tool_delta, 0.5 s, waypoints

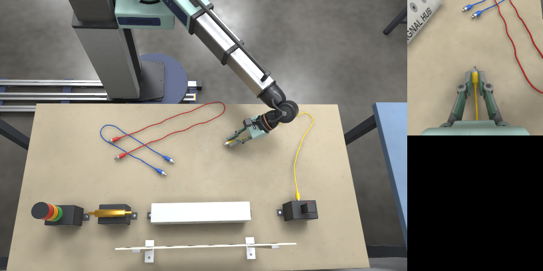R 174 1043 361, -71 66 -25, -33 0 94, 13. Camera 1073, 6 94 34, 100 -6 0

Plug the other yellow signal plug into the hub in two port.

R551404532556500452487
